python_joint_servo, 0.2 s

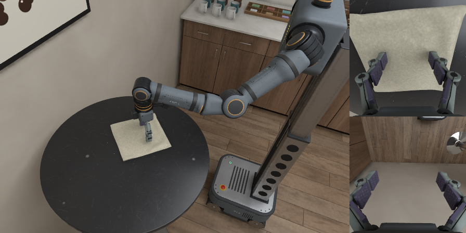R joints 4 143 113 142 -76 14, 403 -337 1417, 0 0 -100, 0 100 0, 106. L joints 38 36 60 28 -103 26, 548 499 1106, -1 -1 -100, -69 73 0, 80. Torso joints 942. Camera 223 1088 1908, 22 -65 -73, -93 -38 5
right.servo_j([0.065, 2.498, 1.966, 2.474, -1.319, 0.240])
right.gripper.move(0.106)
left.servo_j([0.669, 0.624, 1.040, 0.495, -1.791, 0.450])
left.gripper.move(0.080)
torso.move(0.942)

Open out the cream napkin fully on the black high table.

right.servo_j([0.063, 2.499, 1.964, 2.475, -1.319, 0.239])
left.servo_j([0.663, 0.615, 1.026, 0.483, -1.764, 0.444])
